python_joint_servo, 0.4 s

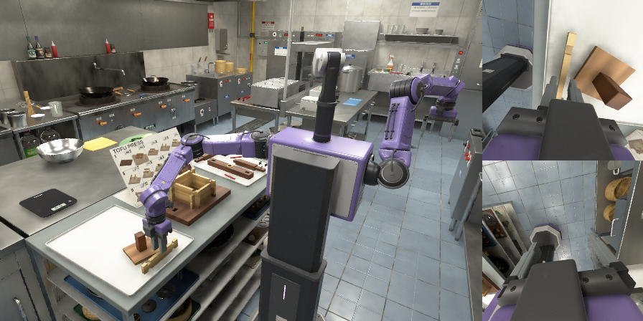R joints 153 -7 -29 77 49 -99 4, 528 -363 378, 0 0 -100, 0 -100 0, 94. L joints 100 110 -89 90 122 -95 9, -373 418 58, 0 0 -100, -2 100 0, 24. Torso joints 760. Base. Camera -963 -268 805, 78 46 -42, 52 -86 2
right.servo_j([2.674, -0.130, -0.508, 1.344, 0.861, -1.732, 0.071])
right.gripper.move(0.094)
left.servo_j([1.753, 1.926, -1.550, 1.574, 2.133, -1.653, 0.149])
left.gripper.move(0.024)
torso.move(0.760)
base.move(0.000, 0.000, 0.000)

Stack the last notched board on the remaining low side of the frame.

left.servo_j([1.785, 1.941, -1.537, 1.553, 2.119, -1.595, 0.119])
